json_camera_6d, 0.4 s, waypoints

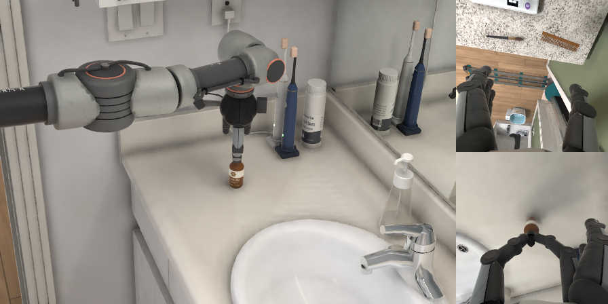R 19 0 1628, -3 84 54, 0 -54 84, 8, tips 0 -15 144, 23 89 139, 0 10 145, -23 89 139. L -340 -480 1971, -3 85 53, 43 49 -76, 126, tips 0 76 145, 23 -74 147, 0 -74 147, -23 -74 147. Base. Camera 952, 3 -85 -53
{"right": {"position": [0.019, 0.000, 1.628], "rotation": [-1.000, -0.025, -0.020, -0.003, -0.536, 0.845], "gripper": 0.008, "thumb": [0.000, -0.015, 0.144], "index": [0.023, 0.089, 0.139], "middle": [0.000, 0.010, 0.145], "ring": [-0.023, 0.089, 0.139]}, "left": {"position": [-0.340, -0.480, 1.971], "rotation": [0.900, -0.209, 0.382, 0.435, 0.491, -0.755], "gripper": 0.126, "thumb": [0.000, 0.076, 0.145], "index": [0.023, -0.074, 0.147], "middle": [0.000, -0.074, 0.147], "ring": [-0.023, -0.074, 0.147]}, "base": [0.000, 0.000, 0.000]}

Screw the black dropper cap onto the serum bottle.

{"right": {"position": [0.020, -0.004, 1.623], "rotation": [-0.999, -0.031, -0.018, 0.001, -0.532, 0.847], "gripper": 0.019, "thumb": [0.000, -0.022, 0.144], "index": [0.023, 0.092, 0.137], "middle": [0.000, 0.019, 0.145], "ring": [-0.023, 0.092, 0.137]}, "left": {"position": [-0.338, -0.480, 1.972], "rotation": [0.900, -0.208, 0.383, 0.434, 0.491, -0.755], "gripper": 0.126, "thumb": [0.000, 0.076, 0.145], "index": [0.023, -0.074, 0.147], "middle": [0.000, -0.074, 0.147], "ring": [-0.023, -0.074, 0.147]}, "base": [0.000, 0.000, 0.000]}
